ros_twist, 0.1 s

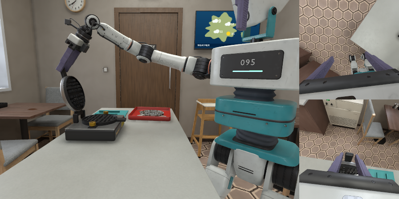R 598 -650 311, 42 -39 -82, -68 -74 0, 48. L 475 157 387, 0 0 -100, 0 -100 0, 128. Base. Camera 829 217 290, -67 -73 -15, -74 67 1

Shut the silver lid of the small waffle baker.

right_twist: {linear: {x: 0.002, y: -0.001, z: -0.005}, angular: {x: 0.00, y: 0.00, z: 0.00}}
right_gripper: {position: 0.048}
left_twist: {linear: {x: 0.000, y: 0.000, z: 0.000}, angular: {x: 0.00, y: 0.00, z: 0.00}}
left_gripper: {position: 0.128}
cmd_vel: {linear: {x: 0.000, y: 0.000}, angular: {z: 0.00}}
